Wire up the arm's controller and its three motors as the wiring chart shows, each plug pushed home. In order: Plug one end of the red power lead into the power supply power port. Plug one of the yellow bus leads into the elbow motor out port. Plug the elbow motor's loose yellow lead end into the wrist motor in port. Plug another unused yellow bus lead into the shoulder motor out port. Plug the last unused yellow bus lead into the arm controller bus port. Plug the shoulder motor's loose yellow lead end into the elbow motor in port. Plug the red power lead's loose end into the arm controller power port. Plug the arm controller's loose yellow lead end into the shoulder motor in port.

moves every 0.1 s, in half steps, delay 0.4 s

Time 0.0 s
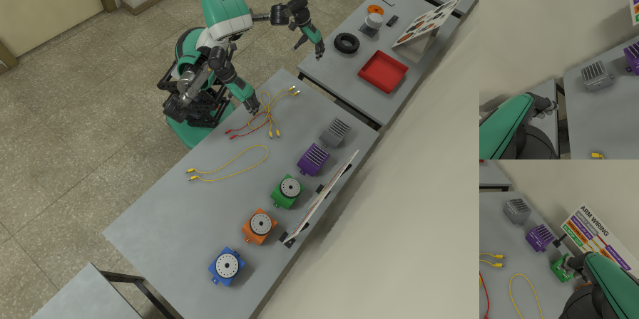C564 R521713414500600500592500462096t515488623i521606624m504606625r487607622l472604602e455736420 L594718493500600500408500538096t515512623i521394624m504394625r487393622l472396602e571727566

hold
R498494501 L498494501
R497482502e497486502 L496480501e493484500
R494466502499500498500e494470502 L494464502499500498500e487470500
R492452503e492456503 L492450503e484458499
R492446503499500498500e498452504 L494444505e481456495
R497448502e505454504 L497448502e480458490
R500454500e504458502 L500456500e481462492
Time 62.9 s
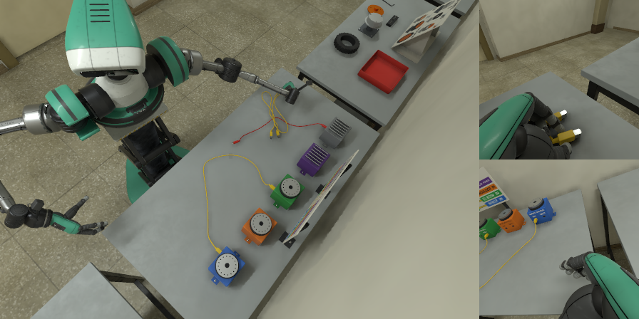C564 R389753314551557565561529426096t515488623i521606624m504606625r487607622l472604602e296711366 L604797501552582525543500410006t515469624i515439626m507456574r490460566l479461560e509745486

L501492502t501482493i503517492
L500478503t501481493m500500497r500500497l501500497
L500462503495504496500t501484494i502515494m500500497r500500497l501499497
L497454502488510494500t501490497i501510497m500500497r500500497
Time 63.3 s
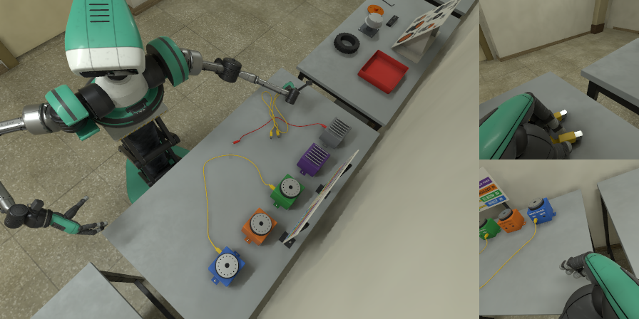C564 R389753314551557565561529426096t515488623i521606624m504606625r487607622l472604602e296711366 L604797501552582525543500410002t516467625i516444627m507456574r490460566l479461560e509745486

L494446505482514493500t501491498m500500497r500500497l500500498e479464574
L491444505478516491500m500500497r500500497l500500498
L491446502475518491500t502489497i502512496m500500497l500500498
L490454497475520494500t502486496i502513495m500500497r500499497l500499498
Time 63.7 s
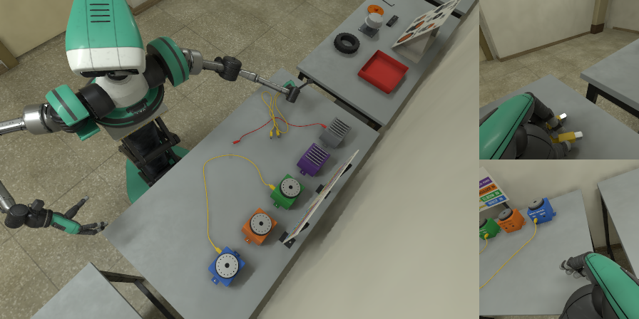C564 R389753314551557565561530426096t515488623i521606624m504606625r487607622l472604602e296711366 L604794501553582523542499409000t515466624i517444626m507456570r490460563l479461556e508744489

L496470498485514497500t502488497i501512496m500500497l500499498
L497488500t502491497i501509497r500499498
Lm500499498r500499499l500499499
Lm500499499
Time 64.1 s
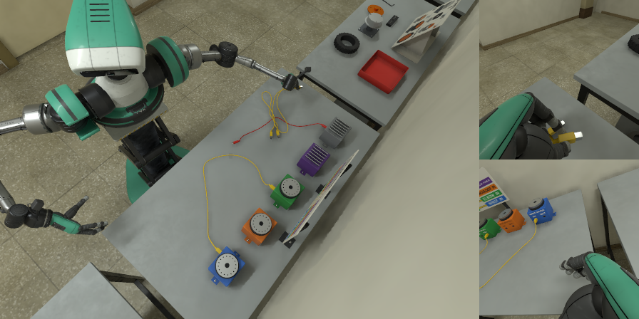C564 R389753314551557565561529426096t515488623i521606624m504606625r487607622l472604602e296711366 L602783501559580506532484407001t515466625i517444626m507456567r490460559l479460554e503736504

Lr500499499
hold
hold
L501498502
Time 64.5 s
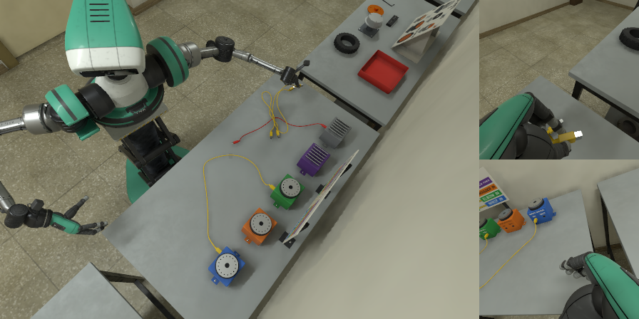C564 R389753314551557565561529426096t515488623i521606624m504606625r487607622l472604602e296711366 L602779500561580497526477406002t516466625i516444626m507455564r490459557l478459552e500735508

hold
hold
hold
L487480487486508498500
L475456477474518495500
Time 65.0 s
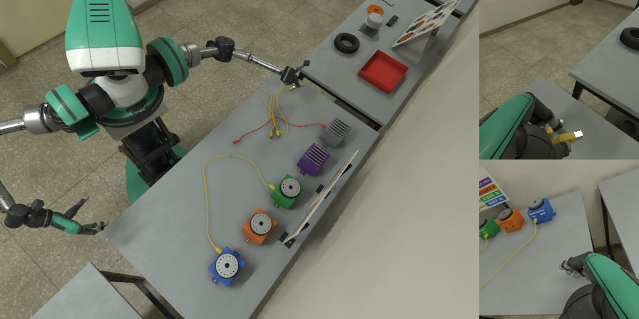C564 R389753314551557565561529426096t515488623i521606624m504606625r487607622l472604602e296711366 L602779501560580497526477406002t516466624i517444626m507455563r490458556l478458551e501735508

L464436470468522494500
L460426468468524494500t501489497i501511496e459534519
L460420460469524496500t502488496i502513495e469526512
L460420460469524499500t502486496i502514495r499499500e476522505
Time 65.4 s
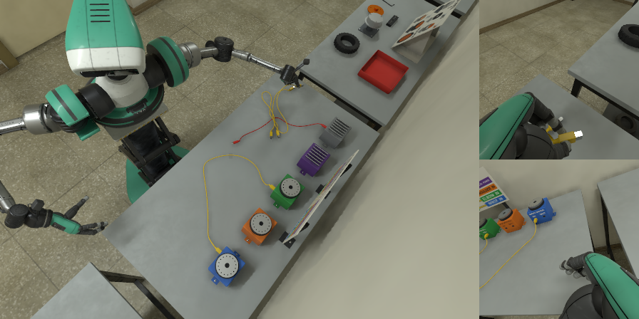C564 R389753314551557565561530426096t515488623i521606624m504606625r487607622l472604602e296711366 L601777499561579490522471407002t516466624i517444626m507455563r490458556l478458551e499736509

L460422458467524500500t502484495i502516494e489518499
L459422456467524500500t502482494i502517493
L458428452467524503500i503518493r500500499
L456434446468524504500
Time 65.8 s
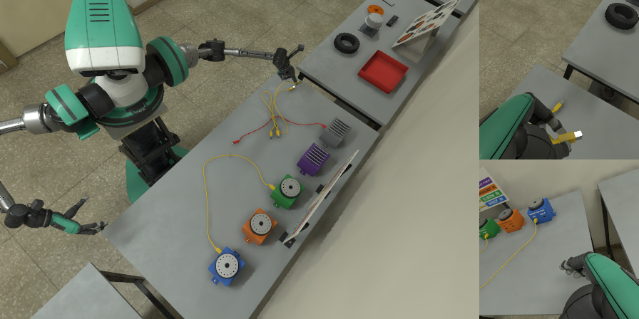C564 R389753314551557565561529426096t515488623i521606624m504606625r487607622l472604602e296711366 L593764492561572467508453412002t516466624i516444626m507455563r490458556l478458551e491743514

L451444439468524507500l500500499e505506491
L446452433468526507500e500498503
L445464429466526508500e499508496
L443476425467526510500e499522483
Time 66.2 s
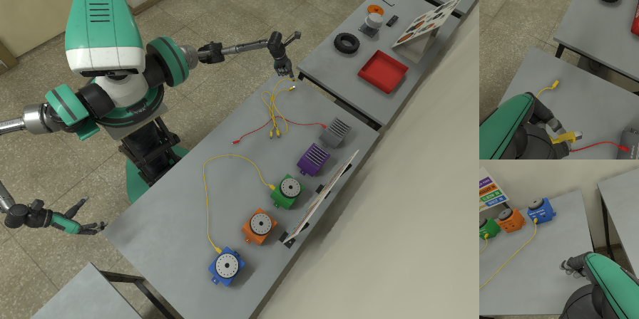C564 R389753314551557565561529426096t515488623i521606624m504606625r487607622l472604602e296711366 L584746481552561440494432427001t516466624i516444626m507455563r490457556l478458551e489746513

L442488421469524512500e499530476
L442498418469524512500e495532476
L442504418468526514500e493534478
L441504419469526516500
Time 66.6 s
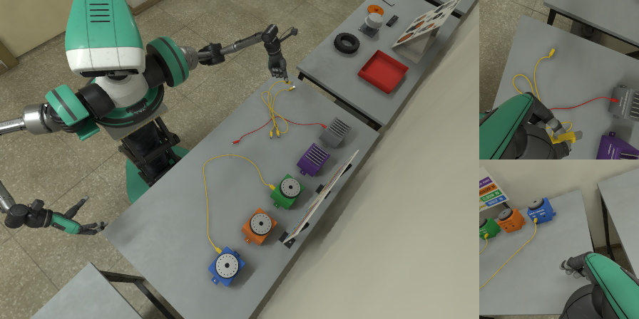C564 R389753314551557565561529426096t515488623i521606624m504606625r487607622l472604602e296711366 L574738469540549423487419442001t516466624i516444626m507455563r490457556l478458551e489748512

L441504419469526516500
L439504418471524518500
L440506415472524519500
L441506414473524518500
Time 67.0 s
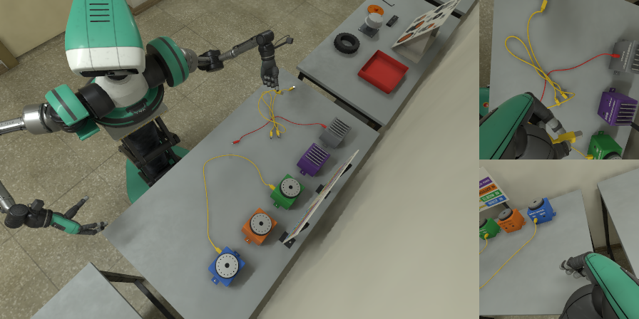C564 R389753314551557565561529426096t515488623i521606624m504606625r487607622l472604602e296711366 L560736451521531407486407466001t516466624i516444626m507455563r490457556l478458551e488754508

L443512410479520516500
L445518406487512510500
L447524402494506505500
L450528399
